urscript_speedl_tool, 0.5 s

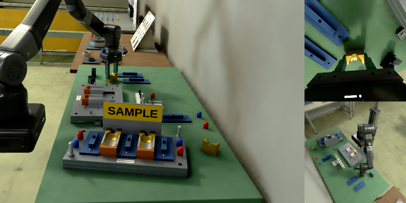R -180 522 1636, 0 100 -1, -56 0 -83, 50. Base. Camera 1412, 2 37 93, 100 -6 0

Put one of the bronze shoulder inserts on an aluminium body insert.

speedl(in_tool([0.001, 0.002, -0.036, 0.00, 0.00, 0.00]), a=5)
rq_move(163)
set_base([0.000, 0.000, 0.000])
